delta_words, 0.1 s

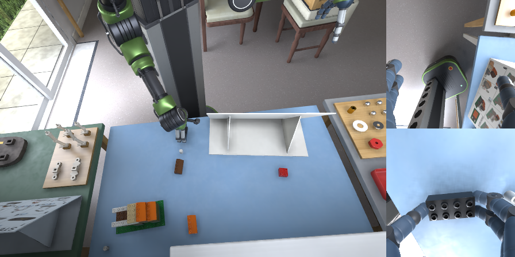R -128 835 476, 0 100 1, -13 1 -99, 57, tips 0 -37 144, 12 37 147, -12 37 147. L 463 535 738, 0 100 0, 4 0 -100, 126, tips 0 75 145, 12 -74 147, -12 -74 147. Base. Camera 863, -9 86 51, 99 10 0

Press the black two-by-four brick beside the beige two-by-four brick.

R left 2 up 22 near 8 cw 2 close 15t500529491i500475494m500475494 L right 0 B500500500
